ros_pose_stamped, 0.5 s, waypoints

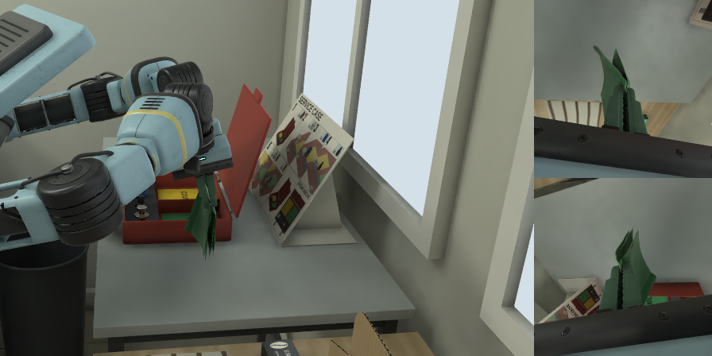R 599 -68 1039, 24 16 -96, -97 0 -24, 3. L 599 20 1040, 24 -15 -96, 97 1 24, 3. Base. Camera 438 -1217 1533, 21 91 -36, 98 -20 7
right_pose: {position: {x: 0.5990, y: -0.0678, z: 1.0390}, orientation: {x: -0.708, y: 0.691, z: -0.029, w: 0.142}}
right_gripper: {position: 0.0033}
left_pose: {position: {x: 0.5987, y: 0.0202, z: 1.0402}, orientation: {x: 0.703, y: 0.696, z: 0.034, w: 0.139}}
left_gripper: {position: 0.0032}
base: {forward: 0.0000, left: 0.0000, turn_left: 0.000}

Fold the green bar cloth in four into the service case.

right_pose: {position: {x: 0.5990, y: -0.0683, z: 1.0391}, orientation: {x: -0.708, y: 0.692, z: -0.030, w: 0.141}}
right_gripper: {position: 0.0007}
left_pose: {position: {x: 0.5987, y: 0.0207, z: 1.0403}, orientation: {x: 0.704, y: 0.696, z: 0.035, w: 0.138}}
left_gripper: {position: 0.0008}
base: {forward: 0.0000, left: 0.0058, turn_left: 0.000}
